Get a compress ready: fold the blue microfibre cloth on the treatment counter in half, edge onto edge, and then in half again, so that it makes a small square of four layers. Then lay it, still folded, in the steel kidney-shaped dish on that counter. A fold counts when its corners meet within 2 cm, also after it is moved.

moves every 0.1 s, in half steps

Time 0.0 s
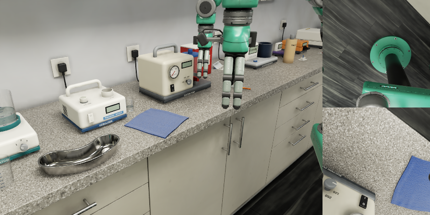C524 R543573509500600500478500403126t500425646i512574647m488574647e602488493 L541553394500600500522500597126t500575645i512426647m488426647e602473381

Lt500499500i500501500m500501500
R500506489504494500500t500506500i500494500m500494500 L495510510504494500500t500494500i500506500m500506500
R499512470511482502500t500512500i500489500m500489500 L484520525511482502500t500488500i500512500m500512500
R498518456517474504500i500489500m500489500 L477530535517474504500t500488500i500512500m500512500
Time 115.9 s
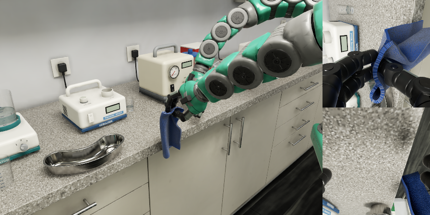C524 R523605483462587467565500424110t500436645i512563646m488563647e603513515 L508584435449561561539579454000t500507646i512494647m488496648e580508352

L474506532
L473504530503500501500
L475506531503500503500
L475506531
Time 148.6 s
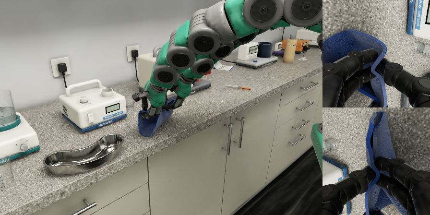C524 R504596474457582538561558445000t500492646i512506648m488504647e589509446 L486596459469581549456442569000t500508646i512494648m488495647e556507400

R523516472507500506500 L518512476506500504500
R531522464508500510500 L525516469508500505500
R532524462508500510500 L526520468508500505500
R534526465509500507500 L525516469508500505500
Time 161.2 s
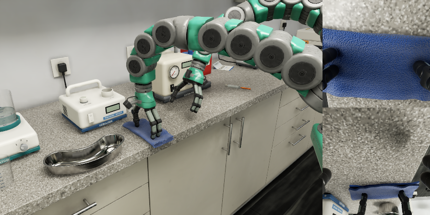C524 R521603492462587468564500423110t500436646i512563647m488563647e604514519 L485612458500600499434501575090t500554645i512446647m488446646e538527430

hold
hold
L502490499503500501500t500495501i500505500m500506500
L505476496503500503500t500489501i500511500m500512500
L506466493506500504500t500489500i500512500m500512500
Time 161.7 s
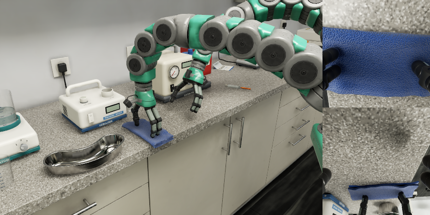C524 R521603492462587468564500423110t500436646i512563647m488563647e604514519 L485610457500600500433500575082t500550646i512450647m488451646e539525429

L505462492507500506500t500492500i500512500m500512500
L512466487511500511500t500496500i500512500m500512500
L520476479513502512500t500496500i500512500m500512500
L528484472518502514500t500495500i500512500m500512500
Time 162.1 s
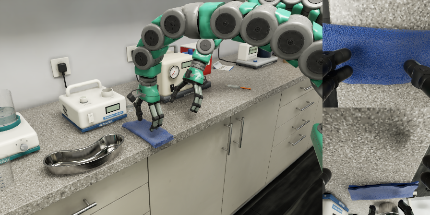C524 R521603492462587468564500423110t500436646i512563647m488563647e604514519 L487604455493599507434490574060t500542646i512464647m488465647e546515422

L534492465519500516500t500491500i500505500m500505500
L538496464520500518500t500488500i500505500m500505500
L536500465520502518500t500499500i500501500m500501500
L536498465522502517500t500492498i500510498m500509498
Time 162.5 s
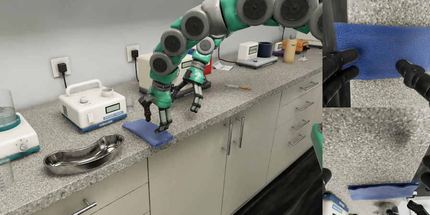C524 R521603492462587468564500424110t500436646i512563647m488563647e604514519 L494603448480596522437471572043t500532646i512471647m488472647e557506406

L536498465521500515500t500498500i500502500m500502500
L535506467519500516500t500495500i500501500
L532512471519502516500t500498500i500501500m500501500
L524520478521502515500t500490498i500507499m500507499
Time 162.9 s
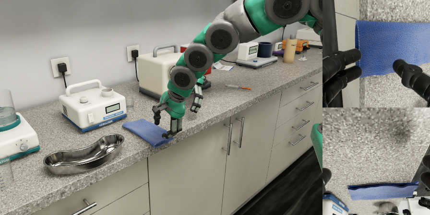C524 R521603492462587468564500423110t500436646i512563647m488563647e604514519 L501604442469588535442453567037t500529645i512475646m488475646e565504390

L518520485521500515500t500499500i500501500m500501500
L513526489519500516500i500498501m500497501
L512532491519502516500m500495501
L509534495519502516500
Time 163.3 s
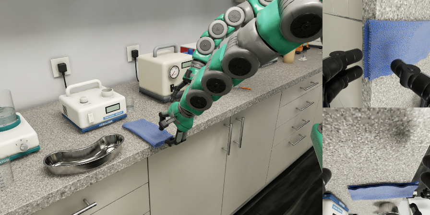C524 R521603492462587468564500423110t500436646i512563647m488563647e604514519 L503608440459578548449437559034t500527645i512475647m488475647e566511376

L509534496519500516500
L506532498519500516500
L506530498516500513500
L501516497510500509500
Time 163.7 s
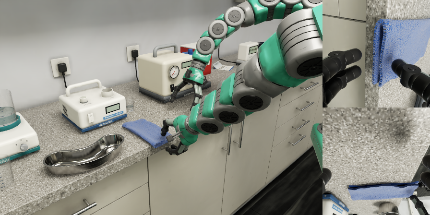C524 R521603492462587468564500423110t500436646i512563647m488563647e604514519 L505615439451566557457425550036t500527645i512475647m488474647e563523363

L502506499
hold
hold
L493498509
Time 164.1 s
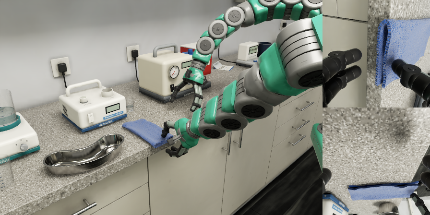C524 R521603492462587468564500423110t500436646i512563647m488563647e604514519 L505616439450564558458423549036t500527645i512475647m488474647e563525361

L487496516
L484496519
L486496518
L489492515
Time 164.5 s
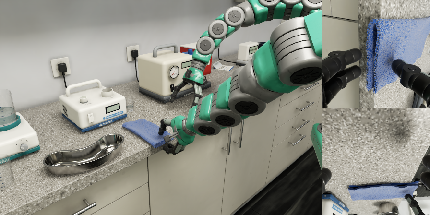C524 R521603492462587468564500423110t500436646i512563647m488563647e604514519 L502615443451565558458424549036t500527645i512475647m488474647e561525365

L490490508
L495492504
hold
hold
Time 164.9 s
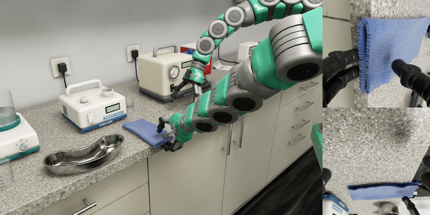C524 R521603492462587468564500423110t500436646i512563647m488563647e604514519 L501614444450565558458424549036t500527645i512475647m488474647e561524366

hold
L499498496t500496501i500506500m500505500
hold
L500500496500502500500t500495500i500506500m500505500
Lt500494500i500506500m500505500
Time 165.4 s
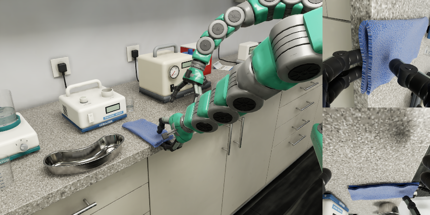C524 R521603492462587468564500423110t500436646i512563647m488563647e604514519 L501613443451564558458424549028t500524646i512480647m488478647e561524365

L501500497t500494500i500506500m500505500
L502500499t500495500i500506500m500505500
L504502499t500494500i500506500m500505500
L503502497t500494500i500506500m500505500
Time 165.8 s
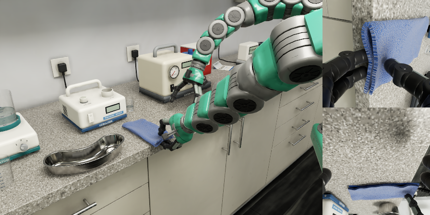C524 R521603492462587468564500423110t500436646i512563647m488563647e604514519 L501614443451564559459424549015t500517646i512486647m488484647e561525365

Lt500494500i500506500m500505500
L501500497t500494500i500506500m500505500
Lt500494500i500506500m500505500
Lt500494500i500507500m500505500
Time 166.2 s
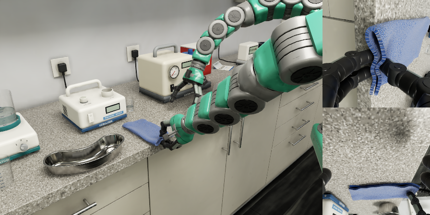C524 R521603492462587468564500423110t500436646i512563647m488563647e604514519 L502614442451564559459424549004t500511646i512491648m488489647e561525364

Lt500493499i500508499m500506500
Lt500497499m500506500
Li500505498m500507499
Lm500508499
Lt500491496i500509496m500505497
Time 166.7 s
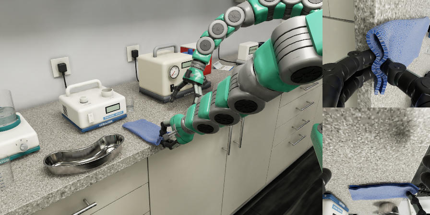C524 R521603492462587468564500423110t500436646i512563647m488563647e604514519 L502614442451564559459424549000t500511647i512494648m488494647e561525364

Lt500482492i500515493m500511494
Lt500474486i500521489m500517490
Lt500472485i500523488m500519490
Lt500473485
hold
L494486507494500496500
L485468517487498488500
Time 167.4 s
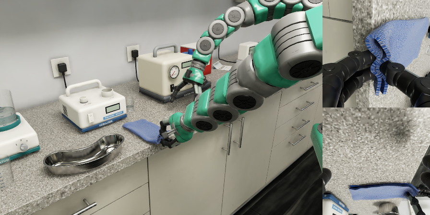C524 R521603492462587468564500423110t500436646i512563647m488563647e604514519 L501612443452567557457426552000t500510647i512494648m488494647e561523366

L478456526481498484500
L476454533478500483500
L472456534478500481500e496446596
L469458538477498479500e490460596
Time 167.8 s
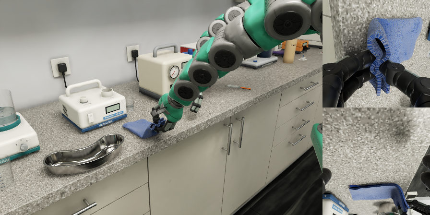C524 R521603492462587468564500423110t500436646i512563647m488563647e604514519 L496603449462581545448441561000t500510646i512494648m488494647e562509385

L466466539474498478500
L465474542474500478500
L468488540476500482500
L469498538479500485500
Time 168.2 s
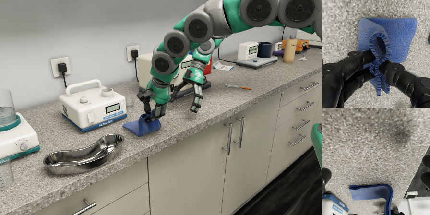C524 R521603492462587468564500423110t500436646i512563647m488563647e604514519 L490598456473591531441459569000t500509646i512494648m488494647e556506405

L471512535482500486500
L473516530484500487500
L474520527487500488500
L475520525487500490500
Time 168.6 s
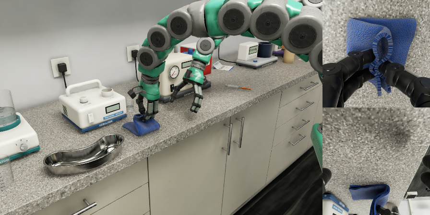C524 R521603492462587468564500423110t500436646i512563647m488563647e604514519 L484601463483597520437474573000t500509646i512494648m488494647e548513419

L483514517491500493500
L495508508
hold
L502500499
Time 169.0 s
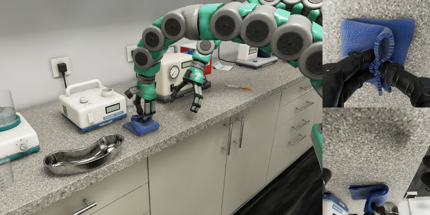C524 R521603492462587468564500423110t500436646i512563647m488563647e604514519 L482603465486598516437479574000t500509646i512494648m488494647e545518424

hold
hold
L492504507497500499500
L487508516494500496500
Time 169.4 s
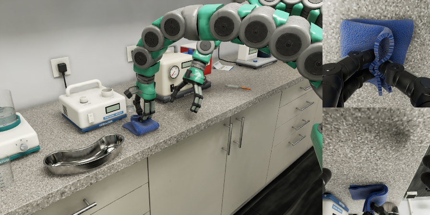C524 R521603492462587468564500423110t500436646i512563647m488563647e604514519 L481604466487598515436480575000t500509646i512494648m488494647e544518425

L485512521494500496500
L484510519495500498500
L491510510497500497500
hold
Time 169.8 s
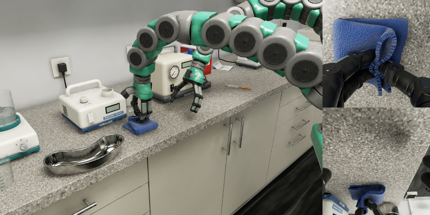C524 R521603492462587468564500423110t500436646i512563647m488563647e604514519 L479606469490599512436484575000t500509646i512494648m488494647e541524430

hold
hold
L500502500t500479488i500518490m500515492
L498502501t500499496i500499497m500496498
Lt500521500i500480499m500478500
